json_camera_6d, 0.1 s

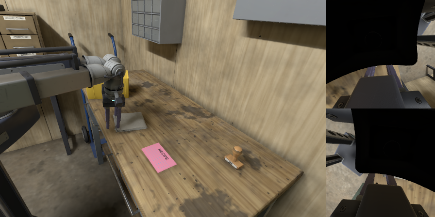R -212 72 716, -16 87 46, 93 -3 37, 30. L -246 21 801, -15 88 46, -93 3 -37, 30. Camera 1356, 6 -87 -49
{"right": {"position": [-0.212, 0.072, 0.716], "rotation": [-0.341, -0.483, 0.806, 0.927, -0.029, 0.374], "gripper": 0.030}, "left": {"position": [-0.246, 0.021, 0.801], "rotation": [0.342, 0.483, -0.806, -0.927, 0.032, -0.374], "gripper": 0.030}}

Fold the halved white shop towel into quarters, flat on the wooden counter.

{"right": {"position": [-0.213, 0.071, 0.715], "rotation": [-0.341, -0.482, 0.807, 0.926, -0.023, 0.377], "gripper": 0.030}, "left": {"position": [-0.247, 0.021, 0.800], "rotation": [0.342, 0.482, -0.807, -0.926, 0.027, -0.377], "gripper": 0.030}}
